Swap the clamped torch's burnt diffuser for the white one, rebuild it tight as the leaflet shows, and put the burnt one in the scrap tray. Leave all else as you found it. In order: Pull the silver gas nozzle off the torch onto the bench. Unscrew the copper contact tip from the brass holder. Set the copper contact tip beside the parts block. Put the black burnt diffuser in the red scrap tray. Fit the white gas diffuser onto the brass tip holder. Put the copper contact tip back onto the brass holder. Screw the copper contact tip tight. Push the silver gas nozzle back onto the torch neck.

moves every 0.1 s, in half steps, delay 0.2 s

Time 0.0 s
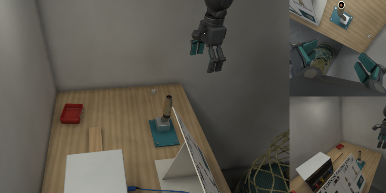C539 R564618446501600500466500594112e669516485

hold
B505500504
B516500515
B531501528
R494506492 B544502540
B552502547
B555502548
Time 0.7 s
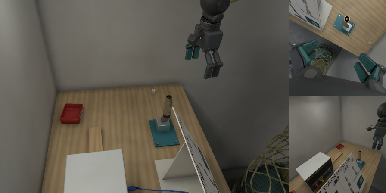C539 R554618427500600500459501591112e655516474

R503496499 B553502547
B545502541
B534501530
R506496505 B519501515
R504494509
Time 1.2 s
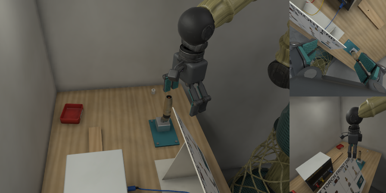C539 R536619385501600501444500583112e630516450

hold
hold
hold
B500500500
hold
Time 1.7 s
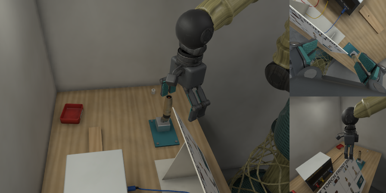C539 R536618385501600500444500583112e629516449

Re498494499
hold
Re495486497
Re494482495
R500500500e492478494
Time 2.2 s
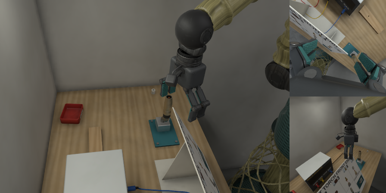C539 R536618385501600500444500583112e628515448

Re492478494
Re489474494
Re488472493
Re489470492
Re487470491
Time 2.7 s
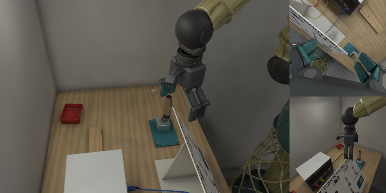C539 R536618385501600500444500583112e626508447

Re487468491
Re485466490
Re483466489
Re483466489
Re483468489
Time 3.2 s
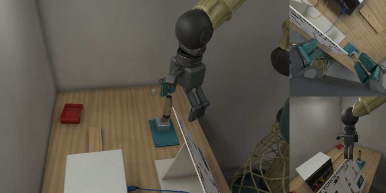C539 R536618385501600500444500583112e622499444

R500500500e483468489
Re481468488
Re481468488
Re481468488
Re482470486
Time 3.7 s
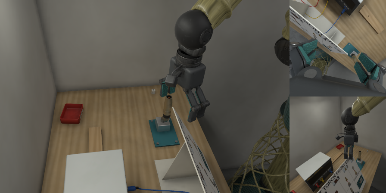C539 R536618385501600500444500583112e617490441

Re482470486
Re481470488
Re480470487
Re480470487
Re480470487
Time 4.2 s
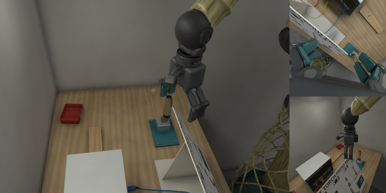C539 R536618385501600500444500583112e612482437

Re481474488
Re485480490
Re489484492
Re492486494
R501496498e494488495
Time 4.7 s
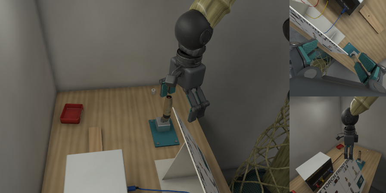C539 R536618386501600500444500583112e607476434

Re495490497
hold
hold
hold
hold
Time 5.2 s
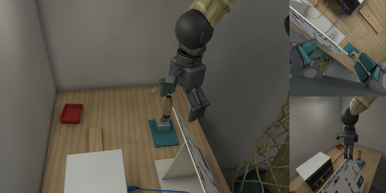C539 R536618385501600500444500583112e605474433

R500490513500500500494
R498486530500500500482
R495490556
R495496579500500500486
R493504591
R492510593500500500487
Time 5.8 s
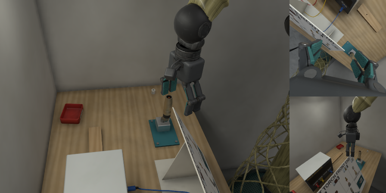C539 R535616397501600500444500583083e606471441

R492518593
R493524591502500501500
R494534580
R496540563
R498538538
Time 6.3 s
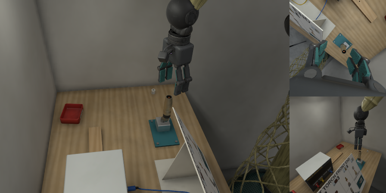C539 R533621419500600499444501583070e601471455

R499530515
R500516504
R502504501
hold
hold
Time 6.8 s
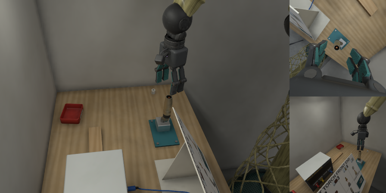C539 R532629427501600500444500583070e596473456

R504516500499500502491
R507534499499500502490
R507556499500500500500
R503574499
R500578500
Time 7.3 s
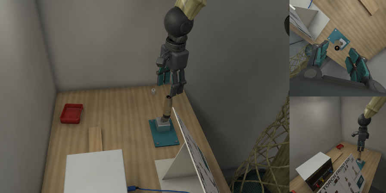C539 R533634427500600500444500583060e592476454

R500570500
R503552499
R503532499
R503514499
hold
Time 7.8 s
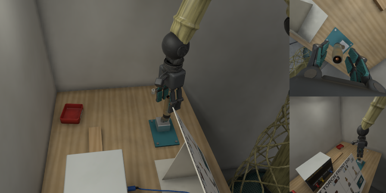C539 R533652427500600500444500583060e580485448

hold
R500498500500500500460
R500500500500500500460
R500500500500500500460
R500500500500500500463
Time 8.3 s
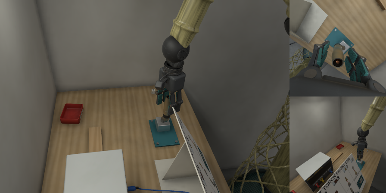C539 R534653427500600500444500583036e580486448

hold
hold
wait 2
R501486498
R501472498
R502456501
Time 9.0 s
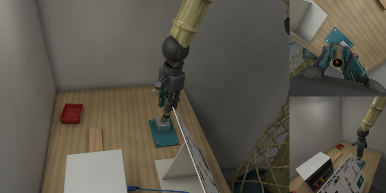C539 R533652427500600500444500583027e580485449

R502444501
R500420500
R496406498500502500500
R478424495500514500500
R456460493501530498500
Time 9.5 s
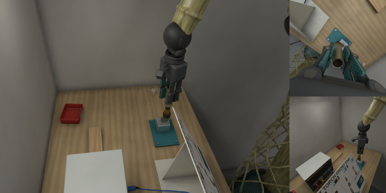C539 R533634427500600499445500583027e593475455

R437508487501536498500
R429544485500538500500
R428558487499538502500
R431558489499538502500
R438560490501538503500
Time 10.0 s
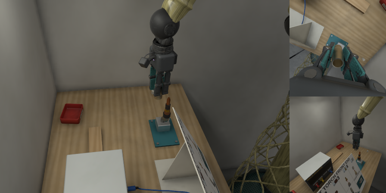C539 R517637424501600500474500597027e585482446

R440566489501538503500
R450574487499538502500
R463580492499538502500
R479586498499538502500
R492588498499536502500
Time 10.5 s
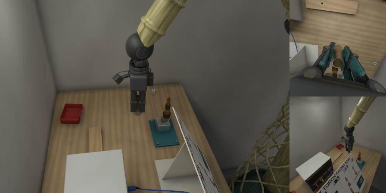C539 R503656421501600500510500599026e570499434

R500588500499536502500
R502584501501534503500
R502570501502526501500
R502552501500518500500
R502532501
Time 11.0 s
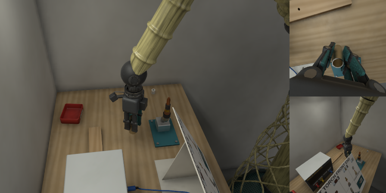C539 R501678421500600500539499592026e560516425

R502520501
hold
hold
hold
R503500499
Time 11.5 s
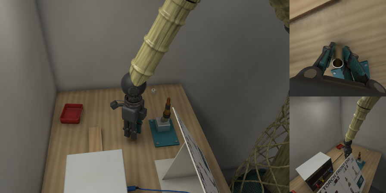C539 R501684421500600500544500590027e557520425

R503502499500500500517
hold
hold
hold
hold
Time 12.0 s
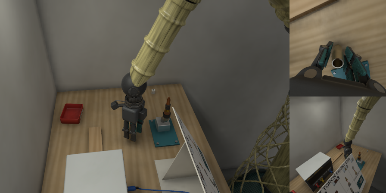C539 R502685421500600500544500590044e557520425

hold
R500480500500504500500
R500458500500510500500
R500434500500518500500
R504416500500526500495
R510404498500530500500
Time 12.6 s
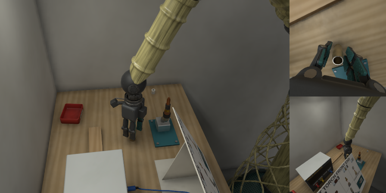C539 R501677421500600500550500586044e561514424

R519402503500532500495
R533406506500532500500
R545410508500532500495
R556418509501532498500
R564422511501532498500
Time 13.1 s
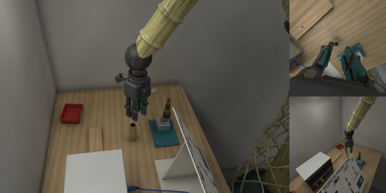C539 R508651422499600500574501568028e580496421

R570430512501532498497
R574438514501532498500
R578468514501532498500
R575502512501532498500
R548542507501530498500
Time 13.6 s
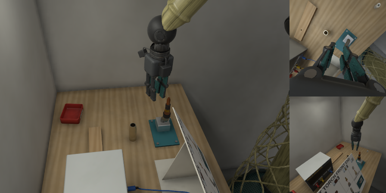C539 R527634426499600500591501542025e602482417

R517566502499526497500
R502562501499516497500
R499542502500506500500
R503518499
hold
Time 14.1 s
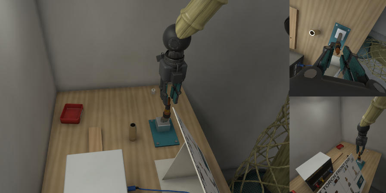C539 R533647427500600500597500524025e597487415

hold
R500500500500500500474
hold
hold
hold
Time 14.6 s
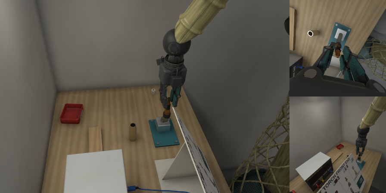C539 R533648427500600500597500524015e596487415

hold
hold
hold
hold
R502496501
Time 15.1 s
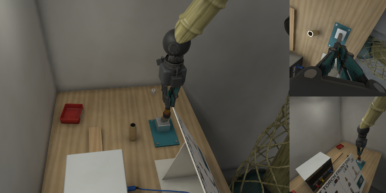C539 R534648427500600500597500524007e596487415

hold
hold
R502496501500518500500
R502496501500536500500
R502496501500528500500
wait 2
R502496501500458500500
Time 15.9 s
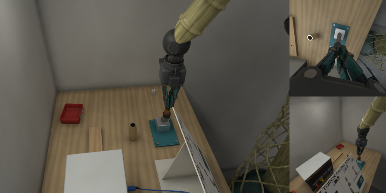C539 R534648427500600500600500508006e597489412

R502496501502414501500
R502496501500396500500
R502496501500392500500
R502496501502392501500
R502496501500394500500
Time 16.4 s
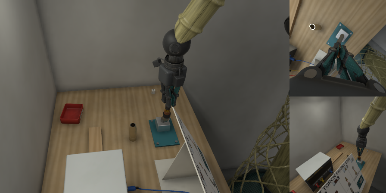C539 R534648427500600500577500564006e592484426

R502496501500394500500
R502496501500394500500
R502496501500396500500
R502496501500396500500
R502496501500394500500
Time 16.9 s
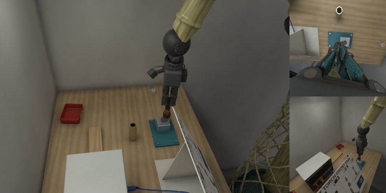C539 R534648427500600500487500599006e585482445

R502494501500394500500
R502494501502396501500
R502494501500396500500
R502494501500396500500
R502494501500394500500
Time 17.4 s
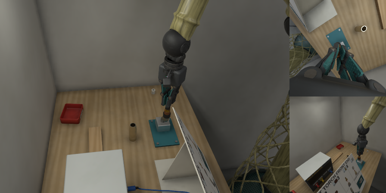C539 R534648427500600500409500542006e579484463

R502494501500394500500
R502494501500396500500
R502494501500396500500
R502494501500402500500
R502494501500432500500
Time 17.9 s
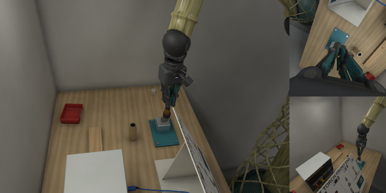C539 R534648427500600500422500438006e571491485

R502494501500474500513
R502494501500532500500
R503496499500584500500
R502500496500606500500
R502500496500610500500
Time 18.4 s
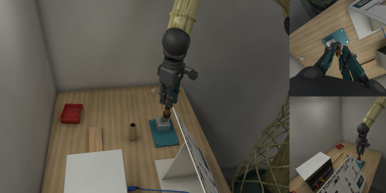C539 R534647427500600500423500437020e571491485

R500500500500608500500
R500500500500608500500
R500498500500608500500
R501498498500608500500
R503500499500606500500
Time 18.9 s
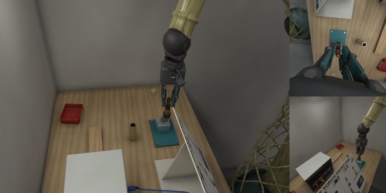C539 R534647427500600500403500525020e579483463

R502500501500606500500
R500498500500606500500
R500498500500606500500
R500500500500606500500
R501500498498608499500
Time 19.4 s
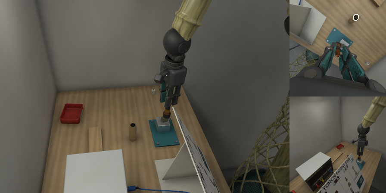C539 R534647427500600500481500598020e586482443

R501500498498608499500
R500500500500606500500
R502500501500606500500
R503498499500608500500
R500498500500608500500
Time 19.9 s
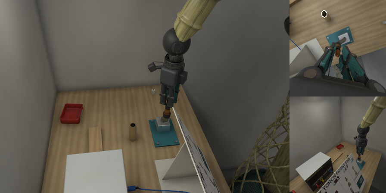C539 R534647427500600500567500575020e593484425

R500500500500600500500
R501500498500568500500
R500500500500528500480
R501500503500468500500
R501500503500416500500
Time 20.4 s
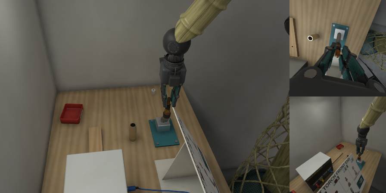C539 R534647427500600500600500502019e599489409

R502500501500394500500
R502500501500390500500
R502500501500390500500
R502500501500390500500
R502498501500390500500
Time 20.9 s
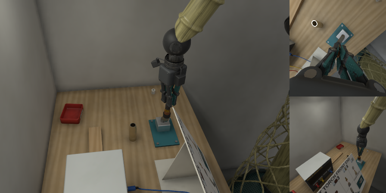C539 R534647427500600500560500580007e592483428

R502498501500390500500
R502498501500392500500
R502498501500392500500
R502498501500392500500
R502498501500392500500
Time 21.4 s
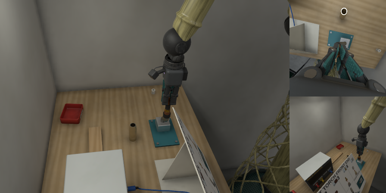C539 R534647427500600500472500596007e585482447

R502498501500392500500
R502498501500394500500
R502498501500392500500
R502498501500392500500
R502498501500392500500
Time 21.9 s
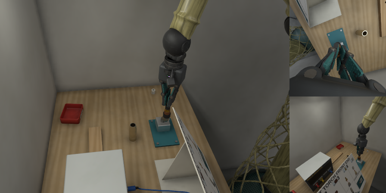C539 R534647427500600500403500526007e578484466

R502498501500392500500
R502498501500394500500
R502498501500400500500
R502498501500430500500
R502498501500466500500
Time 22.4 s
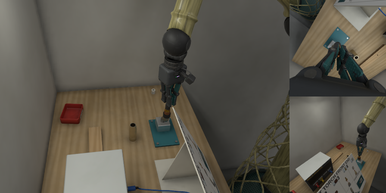C539 R534647427500600500428500431007e570492489

R500498500500488500500
hold
hold
R502498501500546500513
R502498501500592500500
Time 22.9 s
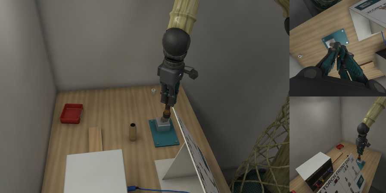C539 R534647427501600500447500415007e569494492

R501498498502610501500
R502498496500610500500
R501500498500608500500
R499500502500608500500
R500500500500608500500
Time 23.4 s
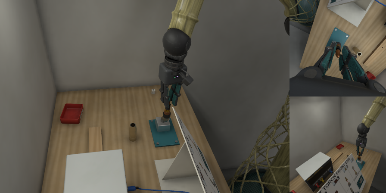C539 R534647427500600500400500494020e577485471

R501498498500606500500
R503498499500606500500
R500500500500608500500
R500500500500608500500
R500498500500606500500
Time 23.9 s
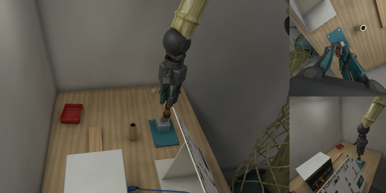C539 R534647427500600500435500576020e584482451

R502498501500606500500
R503500499500606500500
R501500498500606500500
R500500500500608500500
R500500500500608500500
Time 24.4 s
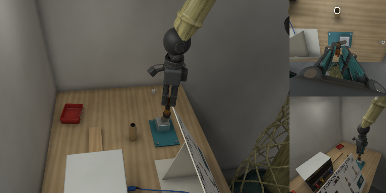C539 R534647427500600500531500595020e591483432

R502500501500606500500e520516432
R500500500499606502500
R501500498499600502500
R501500498500568500500
R500498500500528500480
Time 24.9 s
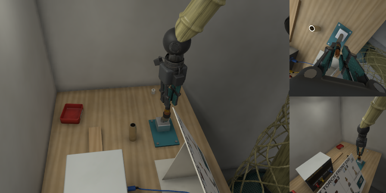C539 R534647427500600500597500523020e597488412

R502500501500468500500
R501500503500416500500
R502500501501394498500
R502500501500390500500
R502500501500390500500
